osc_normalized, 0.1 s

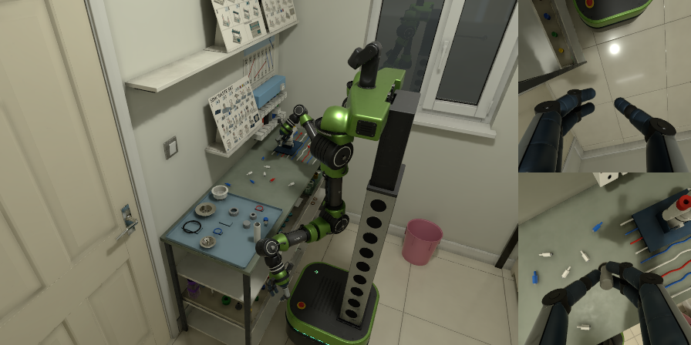R 541 -401 961, 34 -14 -93, -37 -93 0, 6, tips 0 -13 145, 12 10 146, -12 10 147. L 160 478 764, 0 0 -100, -94 35 0, 26, tips 0 22 146, 12 -21 146, -12 -21 146. Base. Camera -169 1314 1980, 37 -74 -56, -89 -45 0

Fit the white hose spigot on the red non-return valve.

[0.048, -0.174, 0.026, 0.032, 0.047, -0.070, 1.00, 0.000, 0.000, 0.000, 0.000, 0.000, 0.000, 0.000, 0.000, 0.000, 0.000, 0.000, 0.000, 0.000, 0.000, 0.000, 0.59, 0.000, 0.000, 0.000, 0.000, 0.000, 0.000, 0.000, 0.000, 0.000, 0.000, 0.000, 0.000]
